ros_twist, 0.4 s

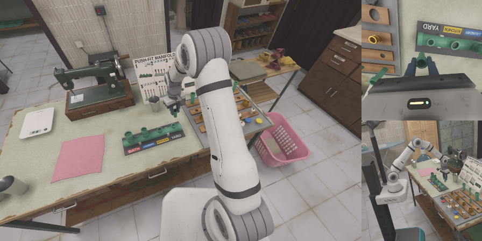R 592 191 138, 0 0 -100, -56 83 0, 28. Camera -1 151 805, 62 1 -78, 1 -100 0

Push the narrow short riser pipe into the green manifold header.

twist: {linear: {x: -0.139, y: 0.166, z: 0.005}, angular: {x: 0.00, y: 0.00, z: 0.00}}
gripper: {position: 0.018}
